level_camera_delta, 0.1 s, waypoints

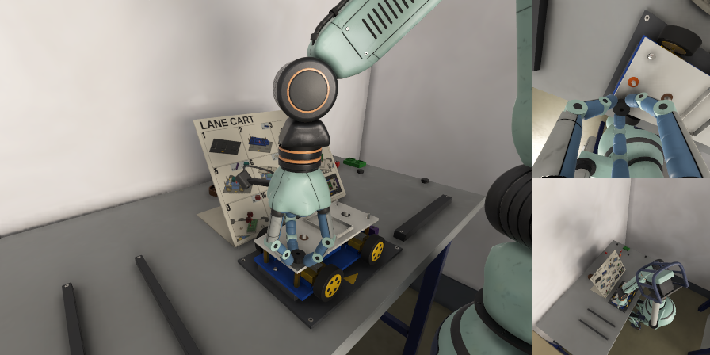R 46 269 348, 0 100 0, 80 0 60, 18, tips 0 -15 146, 13 8 146, -20 8 146. Base. Camera 360, 0 37 93, 100 0 0

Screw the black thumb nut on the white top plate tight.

R502500502501547499485t501511495i482496491m516493492 B500500500
